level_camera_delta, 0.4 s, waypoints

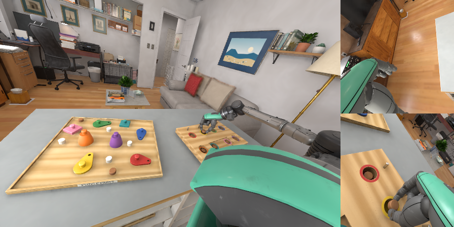R 288 362 547, 0 100 1, -84 -1 55, 9, tips 15 30 125, 15 62 125, 7 45 63, -10 43 56, -22 42 51. L -391 30 -84, 0 100 0, 81 0 -58, 96, tips 15 12 123, 21 -106 124, 4 -106 125, -13 -107 122, -28 -104 102. Base. Head -55 20. Camera 415, 10 47 87, 98 -21 0

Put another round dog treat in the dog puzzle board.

R500503500500500500497t500500499i500500499m500499500r500499500l501499501 B500500500
